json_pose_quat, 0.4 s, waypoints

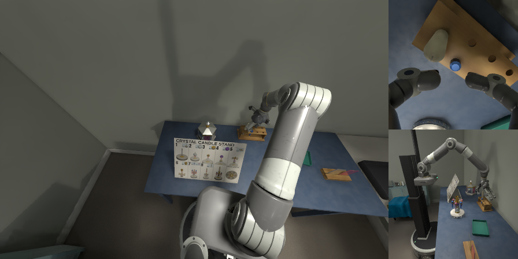R 697 -101 125, 0 0 -100, 70 -71 0, 30, tips 0 -28 157, 30 124 157, 0 26 160, -30 125 157. Base. Camera 11 176 904, 58 15 -80, 26 -97 0
{"arm": {"position": [0.697, -0.101, 0.125], "rotation": [0.000, 0.926, 0.379, 0.000], "gripper": 0.030, "thumb": [0.000, -0.028, 0.157], "index": [0.030, 0.124, 0.157], "middle": [0.000, 0.026, 0.160], "ring": [-0.030, 0.125, 0.157]}, "base": [0.000, 0.000, 0.000]}

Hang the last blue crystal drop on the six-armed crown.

{"arm": {"position": [0.699, -0.107, 0.084], "gripper": 0.031, "thumb": [0.000, -0.029, 0.158], "index": [0.030, 0.124, 0.158], "middle": [0.000, 0.025, 0.160], "ring": [-0.030, 0.125, 0.158]}}
